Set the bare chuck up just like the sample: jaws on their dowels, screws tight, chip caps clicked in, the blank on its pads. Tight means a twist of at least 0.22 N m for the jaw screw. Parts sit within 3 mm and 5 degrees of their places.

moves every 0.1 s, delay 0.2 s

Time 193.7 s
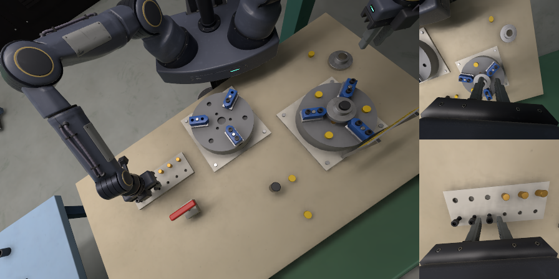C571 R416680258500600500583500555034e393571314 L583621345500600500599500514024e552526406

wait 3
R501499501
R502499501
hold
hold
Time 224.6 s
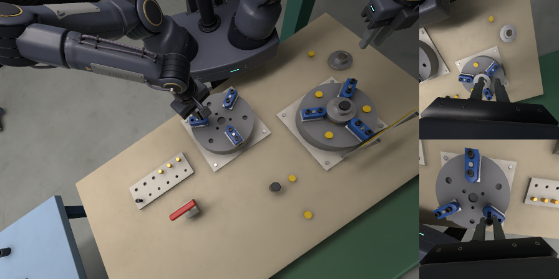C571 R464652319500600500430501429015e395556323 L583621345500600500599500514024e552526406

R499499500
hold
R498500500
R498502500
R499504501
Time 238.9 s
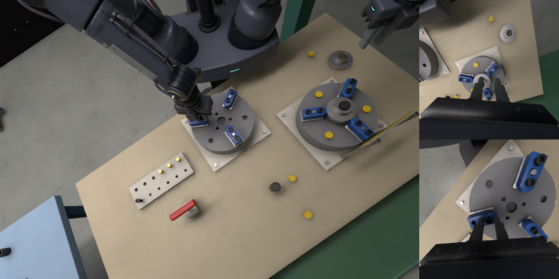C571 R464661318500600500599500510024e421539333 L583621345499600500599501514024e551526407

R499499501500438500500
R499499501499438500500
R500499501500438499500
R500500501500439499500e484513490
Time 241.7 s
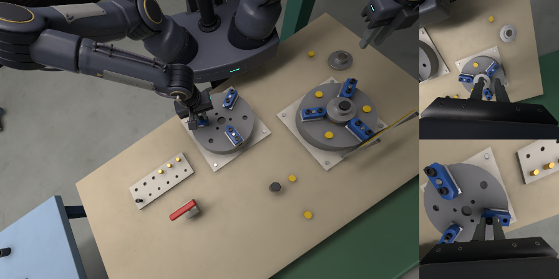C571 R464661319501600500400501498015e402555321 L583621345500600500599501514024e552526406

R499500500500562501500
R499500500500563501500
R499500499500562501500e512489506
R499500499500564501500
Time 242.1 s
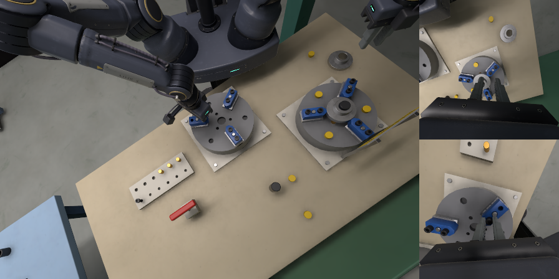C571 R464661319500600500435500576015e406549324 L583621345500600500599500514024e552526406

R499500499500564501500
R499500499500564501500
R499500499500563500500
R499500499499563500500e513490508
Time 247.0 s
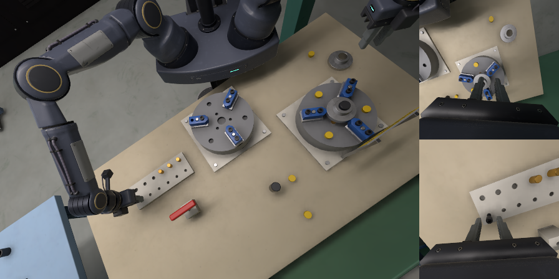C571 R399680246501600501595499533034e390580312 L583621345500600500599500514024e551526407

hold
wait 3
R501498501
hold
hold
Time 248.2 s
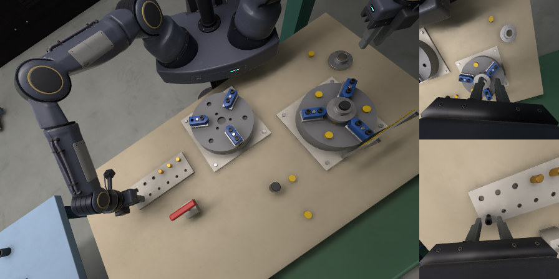C571 R399680246501600500595499532034e390579312 L583621345500600500599500514024e551526407

hold
hold
R500492500500499500500
R501481501500497500500
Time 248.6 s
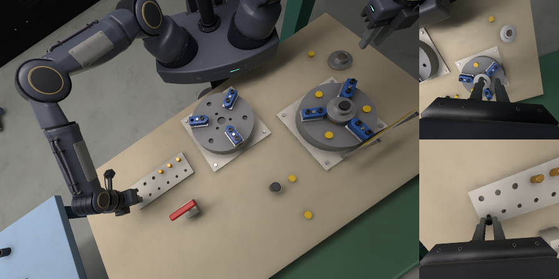C571 R399680246501600500595499532015e390579312 L583621345500600500599500514024e551526407

R505471506500488500500
R511468515499472500500
R518471524499459500500
R524478532500453500500
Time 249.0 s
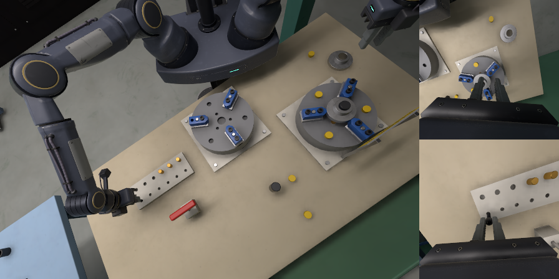C571 R401672248501600500590499544015e389572315 L583621345500600500599500514024e551526407

R528484537500451500500e492478519
R529486539500451500500e492481518
R529486539500451500500
R529485538500452499500
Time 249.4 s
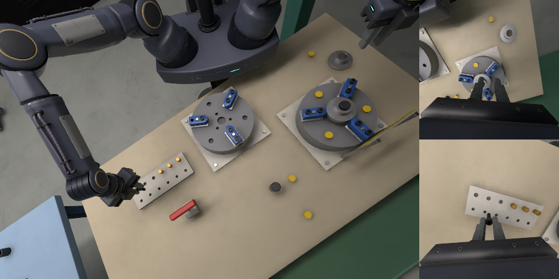C571 R411664261500600500543500590015e386562324 L583621345500600500599500514024e552526407

R528486537500453499500
R528486538500452500500
R528487537500452500500
R529486538500451500500
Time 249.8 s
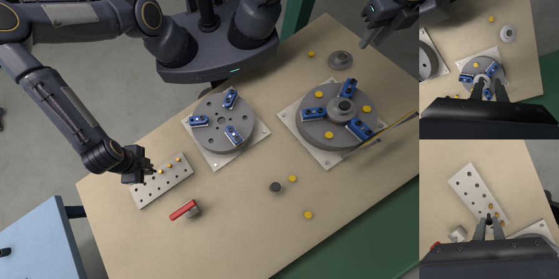C571 R423658276500600500475500597015e385554330 L583621345500600500599500514024e552526406

R528486538500452499500e498492511
R528486538500452499500e498494509
R528486538500452500500e500495507
R529486538500452500500
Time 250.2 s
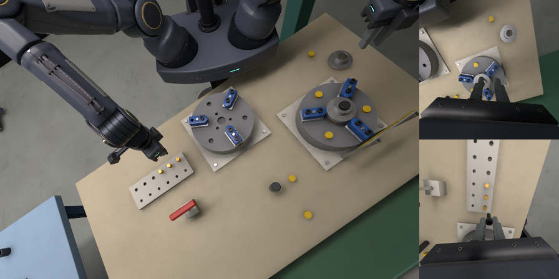C571 R435653292500600500418500557015e385550335 L583621345500600500599500514024e552526406

R528486537500452500500
R528486537500452499500
R526492535500454499500
R522503530501457500500
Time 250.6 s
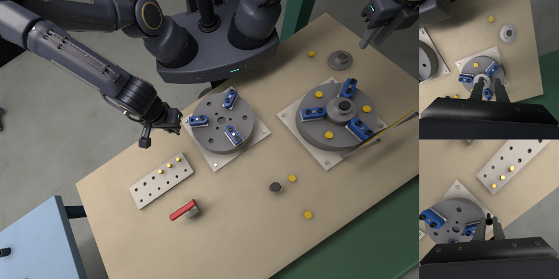C571 R447647307500600499400500491015e387548337 L583621345500600500599500514024e552526407

R515512522501466500500
R507516510500482499500
R501514504500493499500
hold
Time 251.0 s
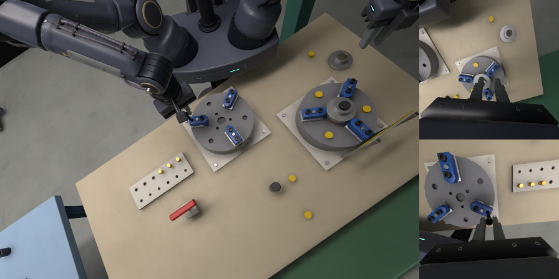C571 R455649318500600500420500440015e389551331 L583621345500600500599501514024e552526406

hold
hold
hold
R499501501
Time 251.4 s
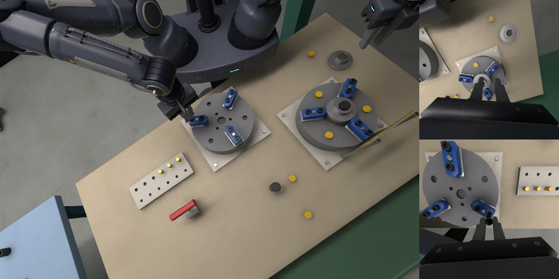C571 R455652318500600500422500438015e389552330 L583621345500600500599500514024e551526407

R499502501
R499504501
R499505501
R499505501e499506494
R499505501
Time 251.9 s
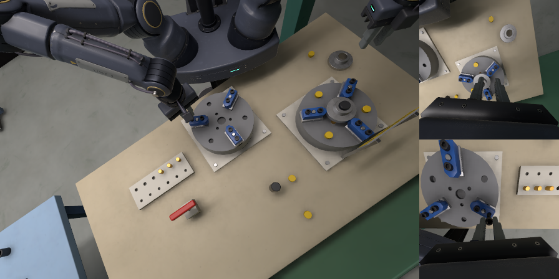C571 R455654318500600500422501438015e389553329 L583621345500600500599501514024e552526407

R500505501
R500505501
R500504501
R499505501
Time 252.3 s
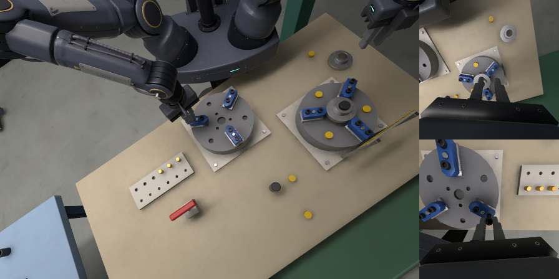C571 R455656318500600500422501438015e389555327 L583621345500600500599501514024e552526406

R499505501
R500505501
R500505501
R500505501
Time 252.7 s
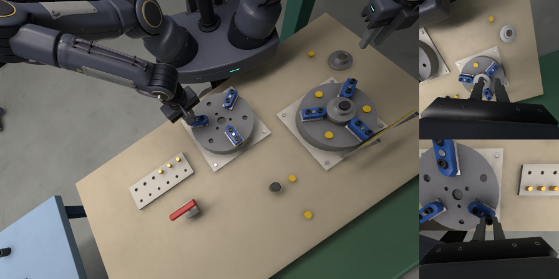C571 R454658318500600500422500438015e389556326 L583621345500600500599500514024e552526406

R499505501
R499505501
R500505501
R499504500
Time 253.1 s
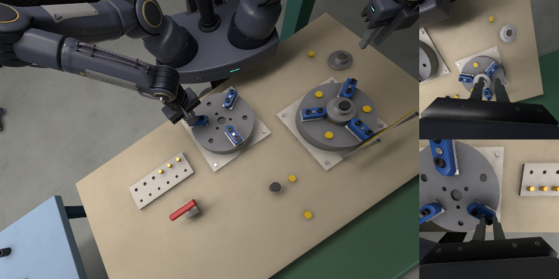C571 R455661318501600500422501438015e390558324 L583621345500600500599500514024e552526406

R499499501
R499499500
hold
hold
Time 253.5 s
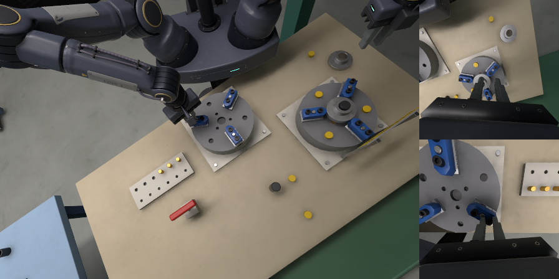C571 R455661318500600500422501438015e390558324 L583621345499600500599501514024e552526406

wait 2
R499500500500525500500
R499500500500550501500
R499500500500561501500
R499500500500562501500e510488505
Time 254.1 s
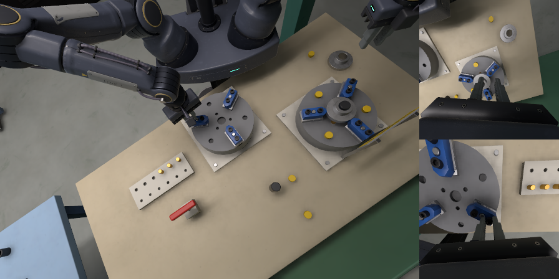C571 R455661318501600500410501457015e392556325 L583621345500600500599500514024e552526406

R499500500500562501500
R499500500500562501500
R499500500500562501500e512489504
R499500500500562501500
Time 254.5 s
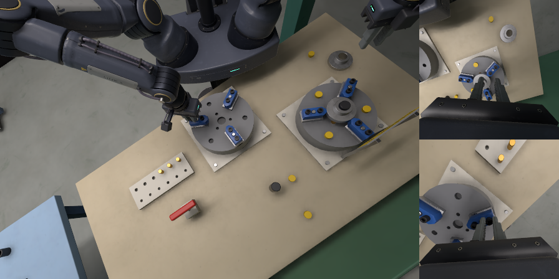C571 R455661318500600500410500543015e396550327 L583621345500600500599500514024e552526406

R499500500500563501500
R499500500500563501500
R499500500500562501500e512491505
R499500500500562501500
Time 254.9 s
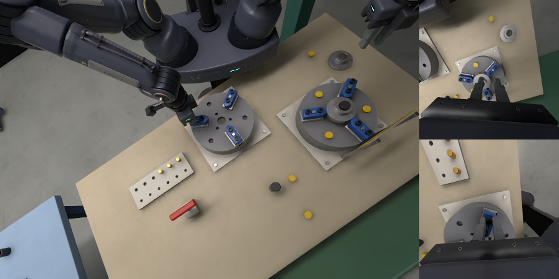C571 R455661318500600500477500597015e402546329 L583621345500600500599500514024e552526406

R499500500500562500500
R499500500500562500500
R499500500500562501500
R499500500500562501500
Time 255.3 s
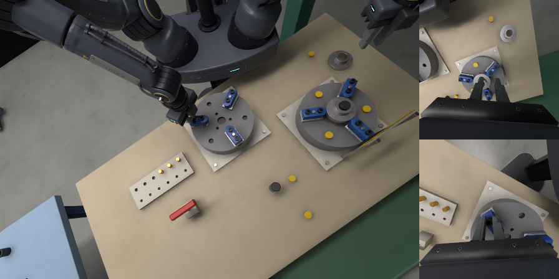C571 R455661318500600500562500579015e407542332 L583621345500600500599501514024e552526406

R499500500500562500500e513493506
R499500500500561500500
R499500500500562500500
R499500499500561501500
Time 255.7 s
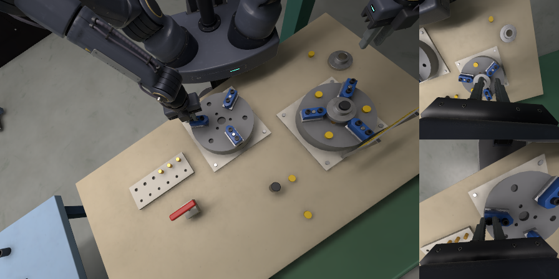C571 R455661318500600500600500500015e413538334 L583621345500600500599501514024e552526406

R499500499500562501500
R499500499500561501500e516494507
R499500499499563500500
R499500499499563500500
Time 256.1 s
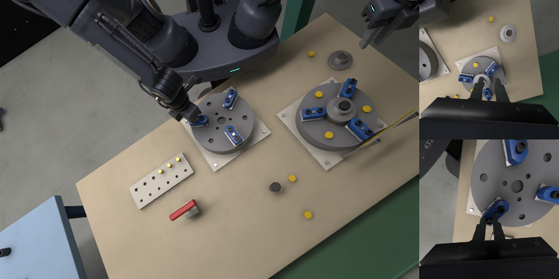C571 R455661318500600501564501423015e420535337 L583621345500600500599501514024e552526406

R499500499500563501500
R499500500500558501510e527494510
R499500499499540500509e524495510
R499500499499518500500
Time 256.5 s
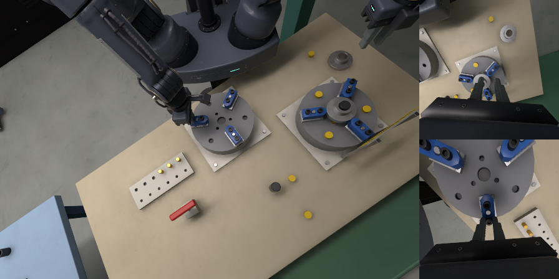C571 R455661318500600501480501402015e429533341 L583621345500600500599500514024e552526406

hold
hold
hold
hold
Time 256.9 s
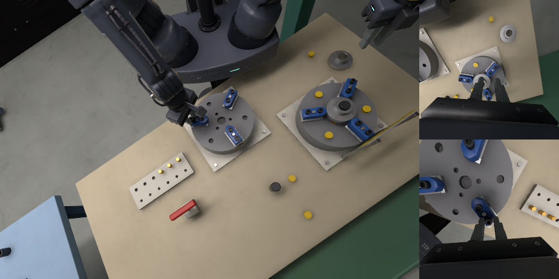C571 R454661318500600500456500410024e432532343 L583621345499600500599501514024e552526406

R500499502500500500500
hold
hold
hold
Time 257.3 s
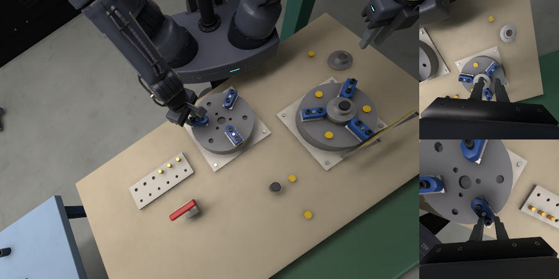C571 R455661318500600500456500410024e432532343 L583621345499600500599501514024e552526406

R499500501
hold
R498500501
R498500501
hold
R499500501
hold
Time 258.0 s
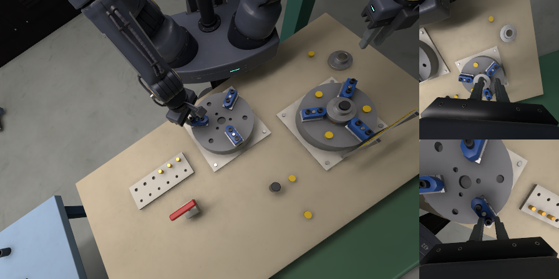C571 R454662318500600500456500410024e432532343 L583621345499600500599501514024e552526406

R499500501500496500500
R499500501500475500500
R499499501500453500500
R499499501500441500500
R500499500499438499500
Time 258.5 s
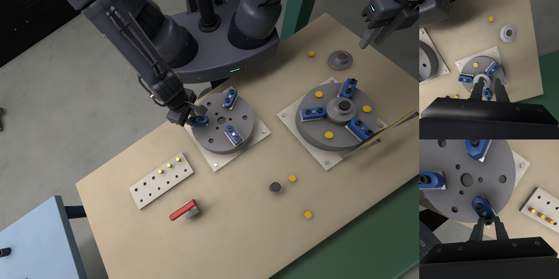C571 R454662318500600500478500402024e429533341 L583621345499600500599501514024e552526406

R500499501500438499500
R499499501500438500500
R499500501500437500500
R499500501500438499500
